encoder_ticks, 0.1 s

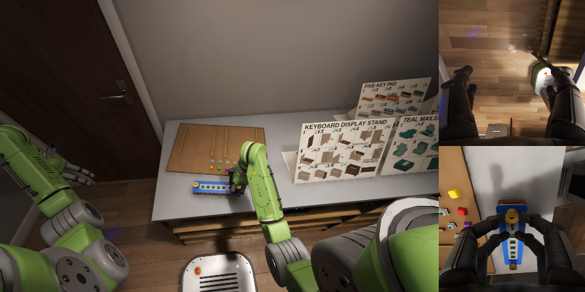R joints -8 -24 51 86 135 142 -36, 421 -106 60, 2 17 -99, -99 14 0, 20, tips 18 -17 147, 18 19 147, -18 11 145, -18 -12 145. L joints 43 22 38 58 105 165 152, 455 547 159, 0 0 -100, 0 -100 0, 126, tips 18 74 147, 18 -74 147, -18 -74 147, -18 74 147. Torso joints 724. Base. Head -6 52. Camera 108 -5 763, 61 -6 -79, -10 -100 0
1954,1778,2627,3025,3581,3661,1642,20,18,-17,147,18,19,147,-18,11,145,-18,-12,145,2538,2293,2483,2713,3243,3922,3777,126,18,74,147,18,-74,147,-18,-74,147,-18,74,147,724,0,0,2048,1985,2640

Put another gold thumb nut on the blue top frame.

1955,1778,2626,3024,3582,3661,1643,5,18,-15,146,18,15,146,-18,12,145,-18,-13,145,2530,2269,2511,2709,3240,3926,3750,125,18,69,147,18,-68,147,-18,-68,147,-18,68,147,724,0,0,2048,1984,2640
